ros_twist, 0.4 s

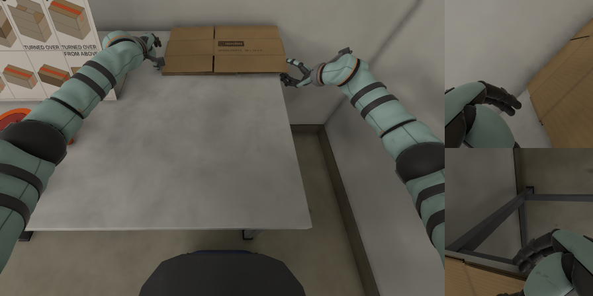R 773 -223 10, 75 66 0, 0 1 -100, 40, tips 13 13 104, 17 65 106, 4 66 106. L 814 222 31, 41 -7 -91, -91 -1 -41, 70, tips 12 2 105, 18 -80 105, 3 -81 105. Base. Head 0 45. Camera 214 0 445, 49 0 -87, 0 -100 0

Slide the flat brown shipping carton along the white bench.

right_twist: {linear: {x: 0.008, y: 0.007, z: 0.000}, angular: {x: 0.00, y: 0.00, z: 0.00}}
right_gripper: {position: 0.040}
right_thumb: {thumb_x: 0.000, thumb_y: 0.000, thumb_z: 0.000}
right_index: {index_x: 0.000, index_y: 0.000, index_z: 0.000}
right_middle: {middle_x: 0.000, middle_y: 0.000, middle_z: 0.000}
left_twist: {linear: {x: 0.003, y: -0.003, z: -0.008}, angular: {x: 0.00, y: 0.01, z: 0.01}}
left_gripper: {position: 0.070}
left_thumb: {thumb_x: 0.000, thumb_y: 0.000, thumb_z: 0.000}
left_index: {index_x: 0.000, index_y: 0.000, index_z: 0.000}
left_middle: {middle_x: 0.000, middle_y: 0.000, middle_z: 0.000}
cmd_vel: {linear: {x: 0.000, y: 0.000}, angular: {z: 0.000}}
head: {pan: 0.00, tilt: 0.00}
